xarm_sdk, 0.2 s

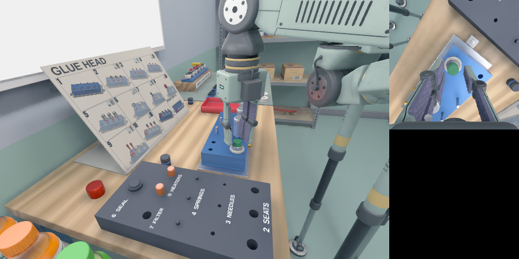R 466 217 54, 0 0 -100, 79 61 0, 33. Base. Camera 434 593 277, 30 -82 -48, -95 -31 -6
arm.set_servo_cartesian([466.4, 217.0, 54.0, 179.9, 0.2, 127.5])
arm.set_gripper_position(231)
base.move(0.0, 0.0, 0.0)

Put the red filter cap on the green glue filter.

arm.set_servo_cartesian([486.6, 229.0, 78.1, 179.9, 0.2, 124.4])
arm.set_gripper_position(331)
base.move(0.0, 0.1, 0.0)
